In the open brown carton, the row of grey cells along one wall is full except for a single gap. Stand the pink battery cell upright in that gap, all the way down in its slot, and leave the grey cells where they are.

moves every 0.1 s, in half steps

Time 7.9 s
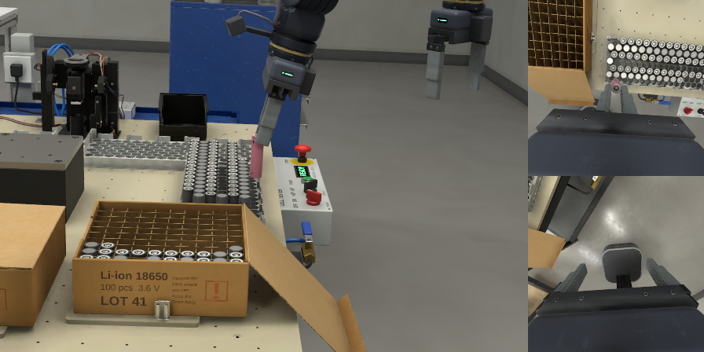C517 R579565576500600499569500573110e653479585 L503581551475597500497500600017e565488501

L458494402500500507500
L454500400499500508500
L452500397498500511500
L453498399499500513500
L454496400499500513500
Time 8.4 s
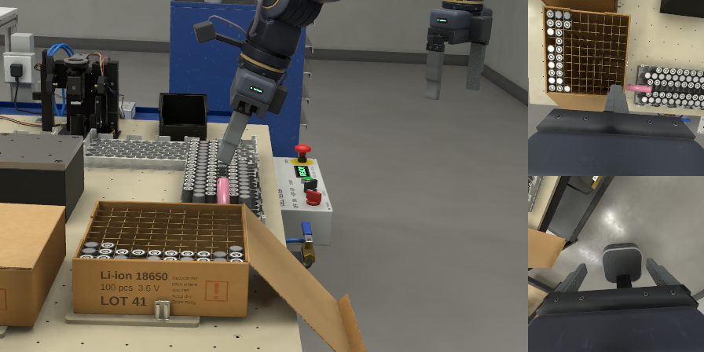C517 R579565576500600499569500573110e653479585 L490581524466594499497500600000e565485487

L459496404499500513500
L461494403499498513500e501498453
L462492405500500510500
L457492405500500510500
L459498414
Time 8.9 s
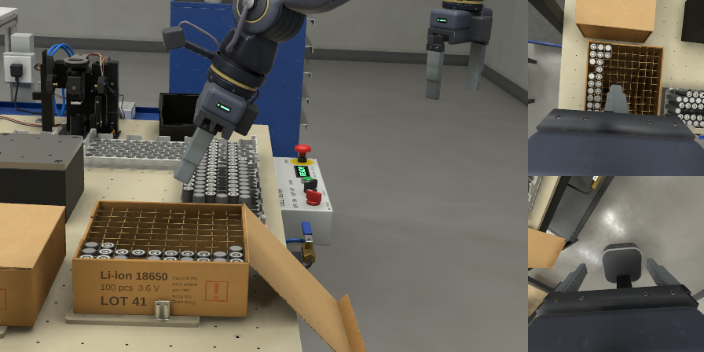C517 R579565576500600500569500573110e653479585 L477580498457590498496500600000e565485475

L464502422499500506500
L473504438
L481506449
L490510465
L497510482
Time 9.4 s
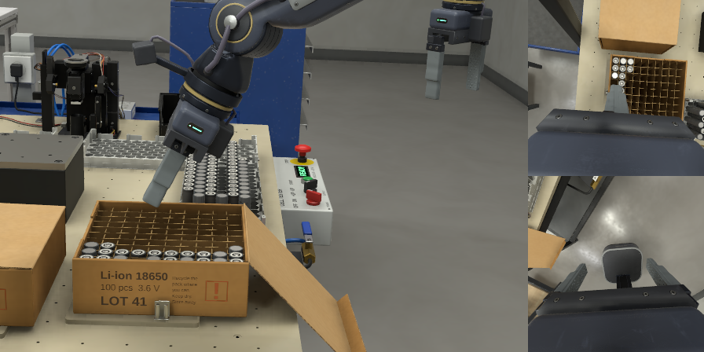C517 R579565576500600500569500573110e653479585 L471582484456590498497500600000e563488469

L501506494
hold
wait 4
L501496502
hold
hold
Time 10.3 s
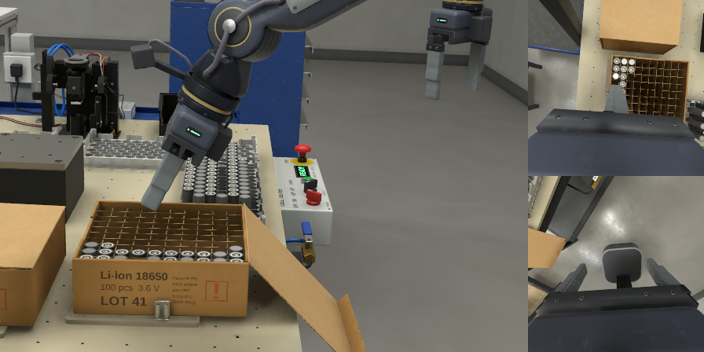C517 R579565576500600500569500573110e653479585 L471583484456590498497500600000e562489469

hold
L510500515499504498540
L519502531497512495540
L524504544495522493540
L528504549493528490540
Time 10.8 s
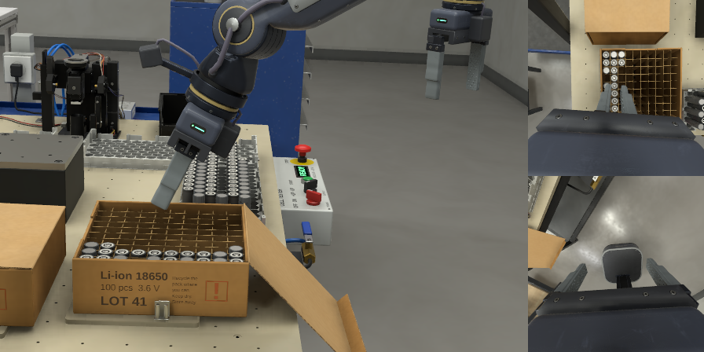C517 R579565576500600500569500573110e653479585 L474584491459591501508503600023e562488470

L529504551492532489540
L526504550492534489540
L524506544492534489532
L525506541492534489500
L523506543492534489500
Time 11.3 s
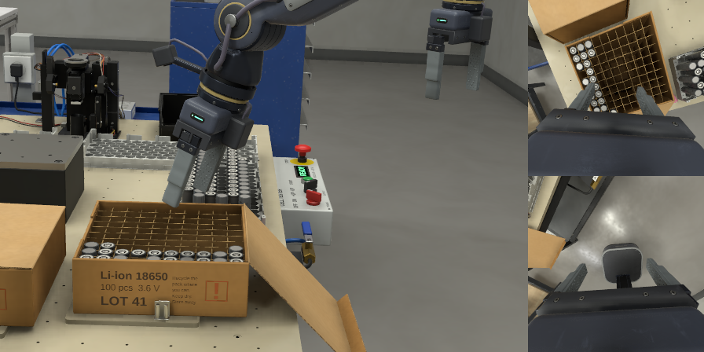C517 R579565576500600500569500573110e653479585 L481586503470595504539508592077e560490471

L520504542492532489500
L521504539492532489500
L521502537492534489500
L524504537492534489500
L525504539492532489500
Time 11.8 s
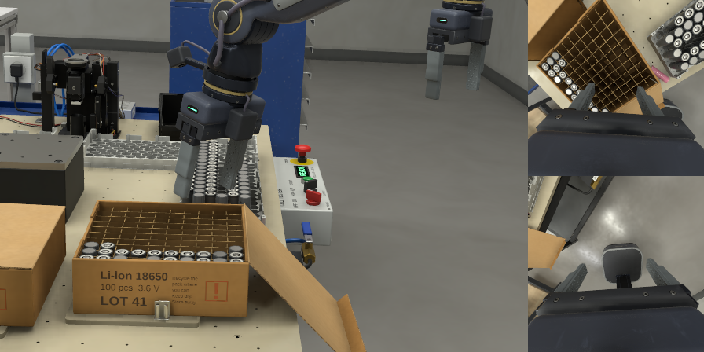C517 R579565576500600500569500573110e653479585 L486588514482598504567509574077e557493475

L524504537492532489500
L522502538493532490500
L521502537492532489500
L522502538492534489500
L523504543492534489500
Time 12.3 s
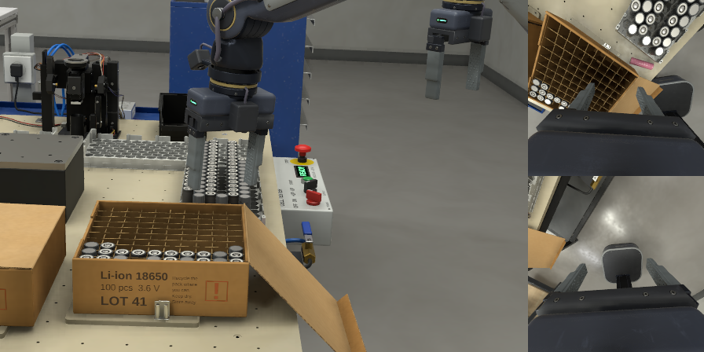C517 R579565576500600500569500573110e653479585 L492589524494600500587505549077e553498480

L526504548492532489500e481526528
L528508556492532489500
L527512559493528490500
L527520555497518495500
L521524539
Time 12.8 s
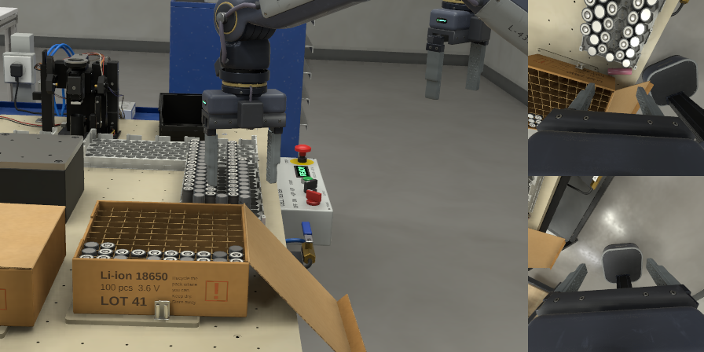C517 R579565577500600500569500573110e653479585 L498593539501600495596500527077e549504489

L512524521
L506518508
L504510502500500500500
hold
hold
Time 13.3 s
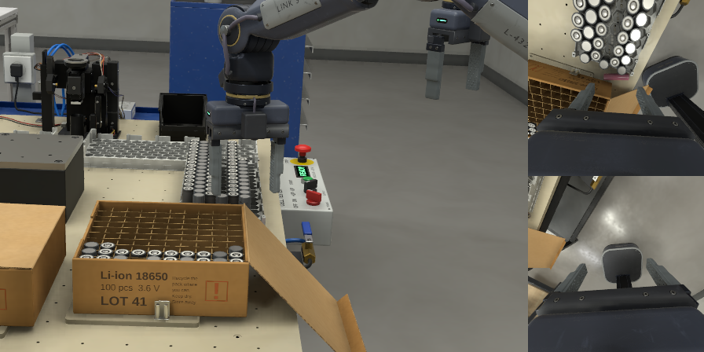C517 R579565576500600500569500573110e653479585 L499597541501600495596500527077e548506492

L506510498
L508526497
L508542497500498500500
L505552497
L504556495
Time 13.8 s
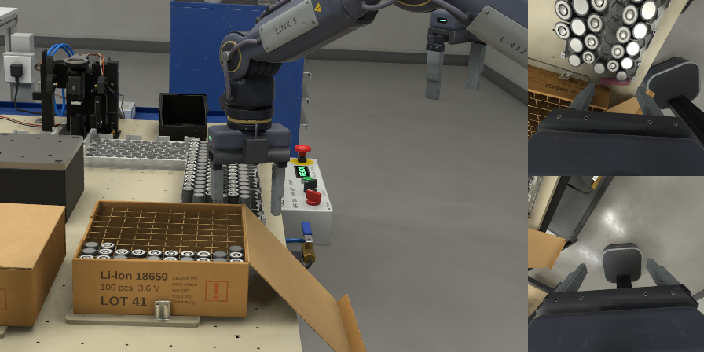C517 R579565576500600500569500573110e653479585 L500607540502600495596500528077e547509492

L504550495
L505540497
L504530499
L504522499
L502516499
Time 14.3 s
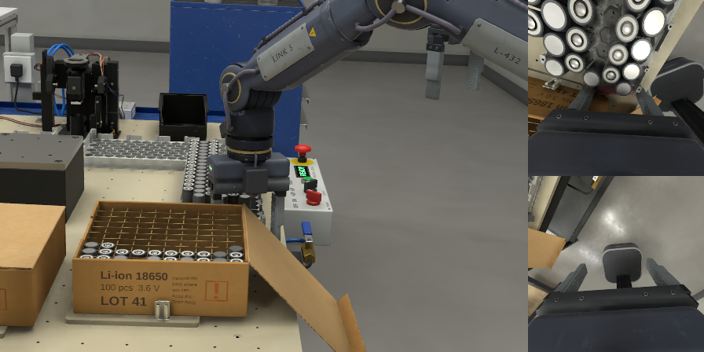C517 R579565576500600500569500573110e653479585 L500617539501600495596500528077e544514494

L502508499
hold
hold
L503498500500500500473
hold
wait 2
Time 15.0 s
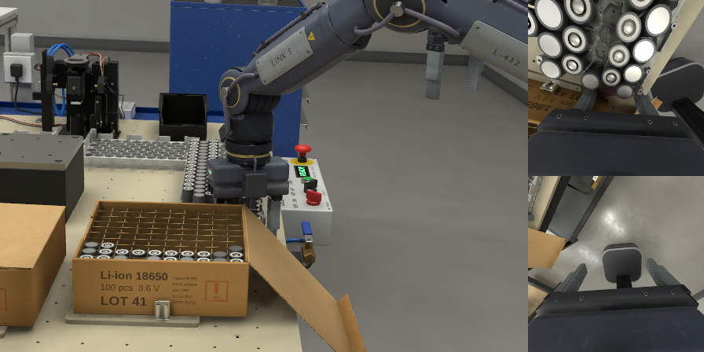C517 R579565576500600500569500573110e653479585 L500618539502600495596500528065e544515494

hold
hold
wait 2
L502482499
L503464500
L504446502
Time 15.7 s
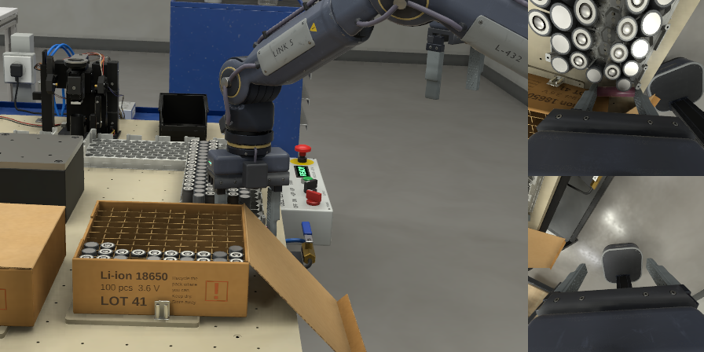C517 R579565576500600500569500573110e653479585 L500613539502600495596500528065e545513493

L503434505
L503428505e513472491
L501428502
L490438483500502500500
L477450465501508502500
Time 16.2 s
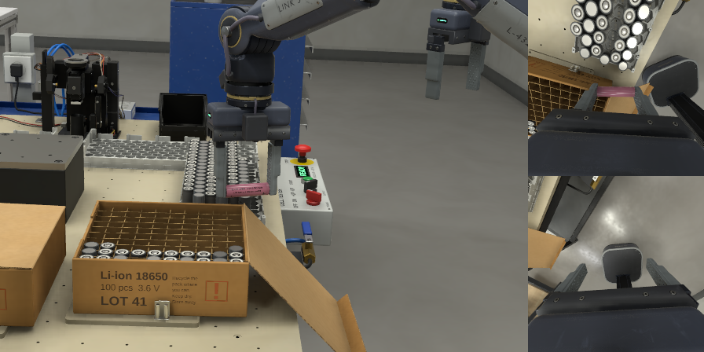C517 R579565576500600499569500573110e653479585 L499596538501600495596500526065e549505490

L463472445503516500500
L454490432506522501500
L452500429506522501500
L451500431504522502500
L458504441504516502500
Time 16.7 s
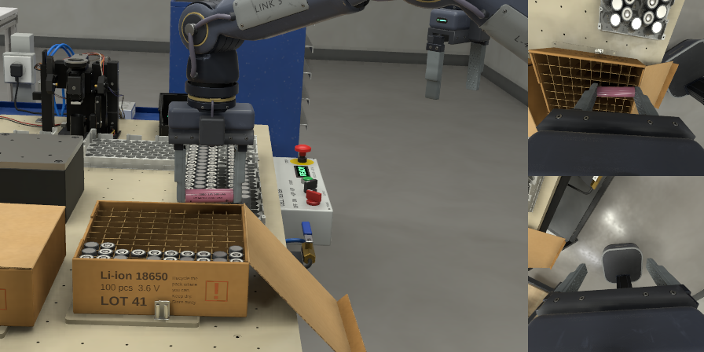C517 R579565576500600500569500573110e653479585 L486594520500600500600500507065e547507480

L469506456501510502500
L480506472
L490506485
hold
hold
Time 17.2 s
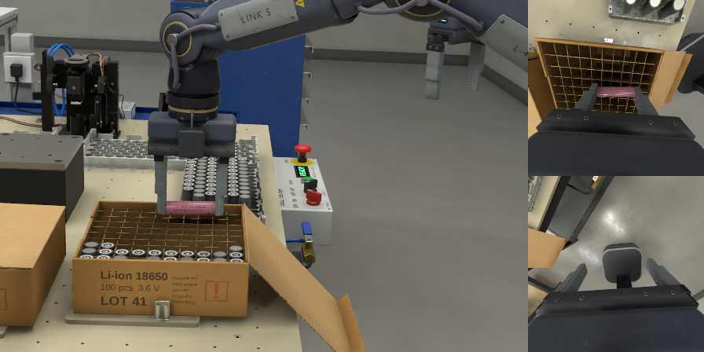C517 R579565576500600500569500573110e653479585 L481596515500600500600500504065e546510477

hold
L503506498500508500500
L502516496500516500500
L502518496500512500500
L502512499501504502514
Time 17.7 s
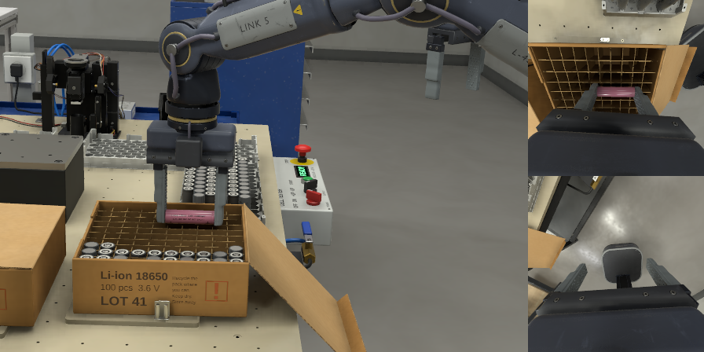C517 R579565576500600500569500573110e653479585 L481599514500600500600500497065e545512477

L503506500501500502512
L504500499500500500500
hold
hold
hold
L502496499
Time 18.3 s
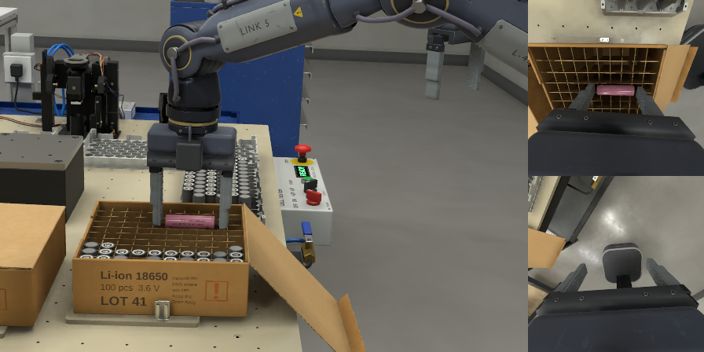C517 R579565576500600500569500573110e653479585 L481600514500600500600500496077e545512477

L502484499
L502470499
L500466500496508505500
L502470499490514510500
L506478498485520513500e512478504
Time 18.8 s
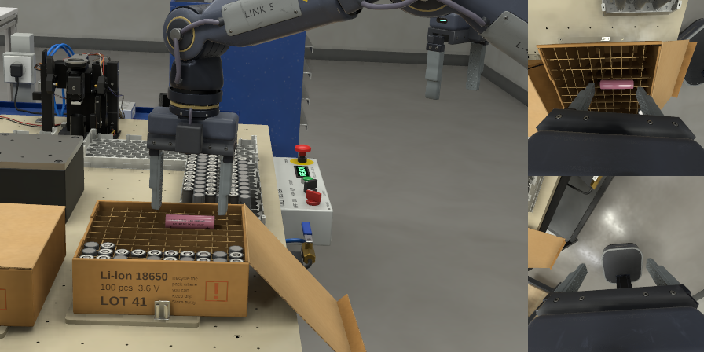C517 R579565576500600500569500573110e653479585 L481594514496600497600503491077e547508477

L509484499483524517460
L508490497483528517460
L508492497483528517460
L510496497481526518460
L509496499481526518473
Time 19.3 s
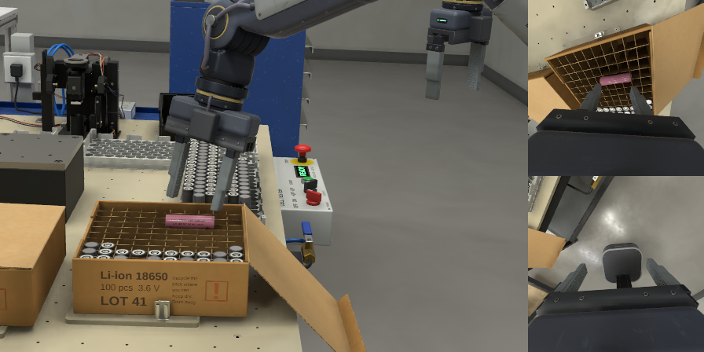C517 R579565576500600500569500573110e653479585 L483592513478596484593516466046e551500479

L506496498481526518500
L506498498482526520500
L507496500482526520500
L507496500483526517500
L507498500483526517500
